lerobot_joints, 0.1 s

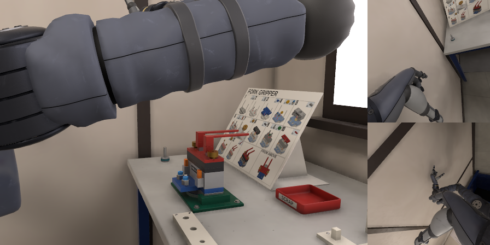R joints 107 42 -88 113 8 18 -77, 446 69 471, 3 75 66, -3 66 -75, 96, tips 15 -12 123, 21 106 124, 4 106 125, -13 107 122, -28 104 102. L joints 5 64 32 122 70 -99 16, 419 444 186, 0 0 -100, -100 0 0, 72, tips 15 12 123, 16 -105 124, 6 -44 74, -10 -40 66, -21 -39 60. Torso joints 580. Base. Camera -73 -542 308, 79 60 -15, 60 -80 0
{"right_j1.pos": 107.0, "right_j2.pos": 42.3, "right_j3.pos": -87.9, "right_j4.pos": 113.0, "right_j5.pos": 8.0, "right_j6.pos": 17.9, "right_j7.pos": -76.7, "right_grip.pos": 100, "right_thumb_x.pos": 15.0, "right_thumb_y.pos": -12.0, "right_thumb_z.pos": 123.1, "right_index_x.pos": 21.1, "right_index_y.pos": 105.7, "right_index_z.pos": 124.2, "right_middle_x.pos": 4.0, "right_middle_y.pos": 106.2, "right_middle_z.pos": 125.3, "right_ring_x.pos": -12.5, "right_ring_y.pos": 106.7, "right_ring_z.pos": 121.6, "right_little_x.pos": -28.2, "right_little_y.pos": 104.4, "right_little_z.pos": 102.2, "left_j1.pos": 5.4, "left_j2.pos": 64.0, "left_j3.pos": 31.6, "left_j4.pos": 121.6, "left_j5.pos": 69.8, "left_j6.pos": -99.0, "left_j7.pos": 16.2, "left_grip.pos": 75, "left_thumb_x.pos": 15.1, "left_thumb_y.pos": 12.3, "left_thumb_z.pos": 123.0, "left_index_x.pos": 15.6, "left_index_y.pos": -105.5, "left_index_z.pos": 123.8, "left_middle_x.pos": 6.1, "left_middle_y.pos": -43.8, "left_middle_z.pos": 74.4, "left_ring_x.pos": -10.0, "left_ring_y.pos": -39.8, "left_ring_z.pos": 66.3, "left_little_x.pos": -21.4, "left_little_y.pos": -38.9, "left_little_z.pos": 59.7, "t1.pos": 579.9, "forward.pos": 0.0, "left.pos": 0.0, "turn_left.pos": 0.0}

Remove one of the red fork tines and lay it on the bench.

{"right_j1.pos": 106.6, "right_j2.pos": 46.6, "right_j3.pos": -88.9, "right_j4.pos": 116.6, "right_j5.pos": 23.5, "right_j6.pos": 8.3, "right_j7.pos": -76.5, "right_grip.pos": 100, "right_thumb_x.pos": 14.9, "right_thumb_y.pos": -11.9, "right_thumb_z.pos": 123.1, "right_index_x.pos": 21.1, "right_index_y.pos": 105.6, "right_index_z.pos": 124.3, "right_middle_x.pos": 3.9, "right_middle_y.pos": 106.2, "right_middle_z.pos": 125.3, "right_ring_x.pos": -12.6, "right_ring_y.pos": 106.7, "right_ring_z.pos": 121.6, "right_little_x.pos": -28.2, "right_little_y.pos": 104.3, "right_little_z.pos": 102.2, "left_j1.pos": 5.2, "left_j2.pos": 63.8, "left_j3.pos": 31.6, "left_j4.pos": 121.6, "left_j5.pos": 69.6, "left_j6.pos": -98.9, "left_j7.pos": 16.1, "left_grip.pos": 75, "left_thumb_x.pos": 15.0, "left_thumb_y.pos": 12.0, "left_thumb_z.pos": 123.1, "left_index_x.pos": 15.8, "left_index_y.pos": -105.7, "left_index_z.pos": 124.2, "left_middle_x.pos": 6.1, "left_middle_y.pos": -43.8, "left_middle_z.pos": 74.3, "left_ring_x.pos": -10.0, "left_ring_y.pos": -39.7, "left_ring_z.pos": 65.9, "left_little_x.pos": -20.6, "left_little_y.pos": -39.1, "left_little_z.pos": 59.5, "t1.pos": 581.3, "forward.pos": 0.0, "left.pos": 0.0, "turn_left.pos": 0.0}
